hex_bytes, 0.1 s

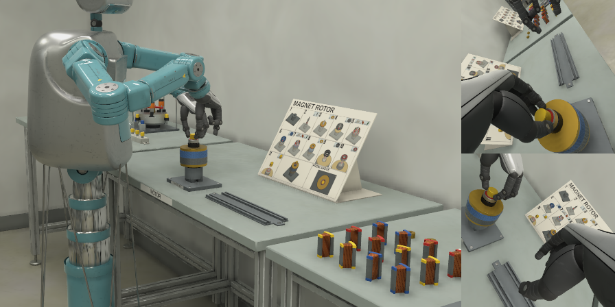R -62 337 1972, 0 100 0, 62 0 78, 29, tips 15 16 124, 15 77 126, 7 43 74. L -120 380 2179, 0 100 0, -81 0 59, 20, tips 16 -28 124, 21 -64 125, 3 -64 125. Base. Camera 551, 0 20 98, 100 -1 0

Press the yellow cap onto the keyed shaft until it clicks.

800800800800800800B198008008008008008008008008007BE8017AD8008008009AE80084A8027FD79E7FD8007AC802800800800
